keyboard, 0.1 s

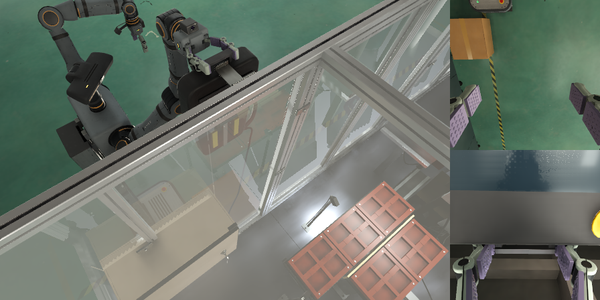R -17 462 498, 59 -18 -79, 80 1 60, 67. L -455 1034 1225, 0 100 0, -59 0 81, 106. Camera 2480, -1 87 50, 100 1 0

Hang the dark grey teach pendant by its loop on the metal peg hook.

R> d1 s2 x10
